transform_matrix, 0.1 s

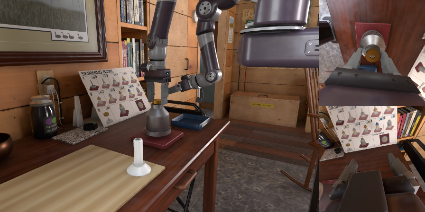R 512 -189 927, 93 -1 -37, -1 -100 0, 94. L 451 40 927, 0 0 -100, 99 -15 0, 56. Base. Camera 12 752 1103, 50 -83 -23, -86 -52 -1
right matrix: 0.374 -0.007 0.927 0.512 -0.002 -1.000 -0.007 -0.189 0.927 0.001 -0.374 0.927; gripper: 0.094
left matrix: 0.151 0.988 0.000 0.451 0.988 -0.151 0.001 0.040 0.000 -0.001 -1.000 0.927; gripper: 0.056
base: 0.000 0.000 0.000

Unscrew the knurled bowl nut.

left matrix: 0.605 0.796 -0.001 0.451 0.796 -0.605 0.001 0.040 0.000 -0.002 -1.000 0.927
